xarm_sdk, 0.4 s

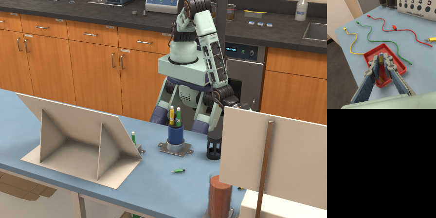R 363 600 842, 22 82 -53, 97 -26 0, 12. Camera 1574 1042 1691, -70 -53 -48, -60 80 -1
arm.set_servo_cartesian([363.2, 600.0, 841.8, -180.0, -57.9, 75.0])
arm.set_gripper_position(77)

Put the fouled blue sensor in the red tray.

arm.set_servo_cartesian([363.1, 599.7, 838.9, -180.0, -57.9, 74.9])
arm.set_gripper_position(0)
